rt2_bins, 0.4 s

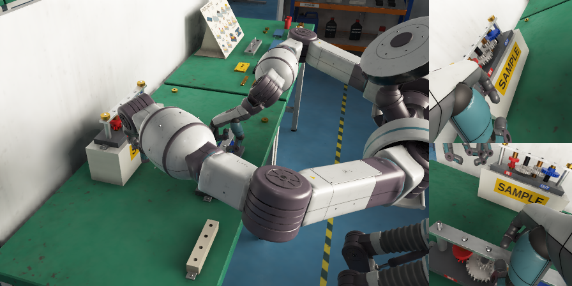R 657 94 85, 2 27 -96, 100 9 4, 12, tips 25 35 133, 26 78 136, 9 56 79. L 848 298 154, 5 -4 -100, -70 71 -7, 16, tips 24 -33 133, 26 -84 135, 9 -54 93. Base. Camera 266 1194 877, 30 -78 -55, -93 -36 0

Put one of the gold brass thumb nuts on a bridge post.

0 127 124 144 127 128 128 200 128 120 129 127 137 127 128 127 134 128 128 128 128 128 128 221 128 128 128 128 128 128 128 128 128 128 128 128
